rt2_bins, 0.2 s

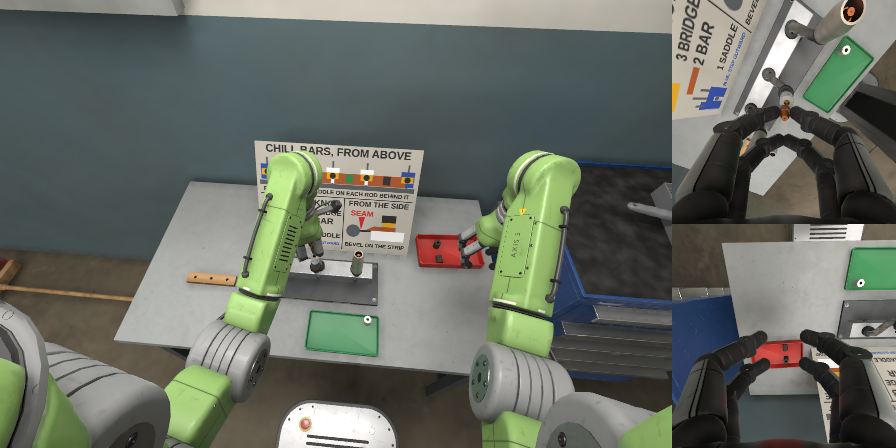R 464 -285 1041, 0 0 -100, -1 100 0, 35, tips 18 -26 146, 18 26 146, -18 26 146, -18 -25 146. L 471 109 1008, 0 1 -100, -87 -49 0, 9, tips 19 13 146, 18 -12 147, -18 -6 145, -18 6 145. Base. Head 5 55. Camera 105 5 1647, 57 5 -82, 9 -100 0

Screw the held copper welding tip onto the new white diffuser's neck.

0 128 128 128 128 128 128 183 128 128 128 128 128 128 128 128 128 128 128 128 128 127 121 128 128 128 255 128 128 128 128 128 128 128 128 128 128 128 128 128 128 128 128 128
